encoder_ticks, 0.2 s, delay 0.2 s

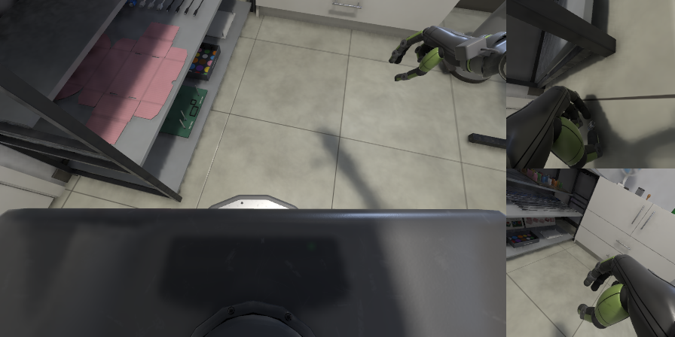R joints 96 87 -104 113 76 -29 31, 487 -352 572, 23 26 -94, 96 8 26, 29, tips 15 25 125, 23 69 125, 6 69 125, -10 40 66, -22 39 59. L joints -5 21 -46 36 127 40 -66, 175 412 0, -18 37 -91, -90 -44 0, 10, tips 17 -29 106, 18 -64 107, 6 -43 74, -10 -40 66, -21 -39 60. Torso joints 8. Base. Head 0 69. Camera 75 -1 951, 37 0 -93, 0 -100 0
3142,3039,861,3332,2910,1713,2400,29,15,25,125,23,69,125,6,69,125,-10,40,66,-22,39,59,1990,2289,1526,2453,3490,2507,1299,10,17,-29,106,18,-64,107,6,-43,74,-10,-40,66,-21,-39,60,8,0,0,2048,2049,2829

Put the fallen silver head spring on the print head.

3142,3039,861,3332,2910,1713,2400,29,15,25,125,23,69,125,6,68,125,-10,40,66,-21,39,60,1992,2288,1525,2450,3489,2506,1301,1,17,-34,106,18,-56,108,6,-44,74,-10,-40,66,-21,-38,59,8,0,0,2048,2051,2829
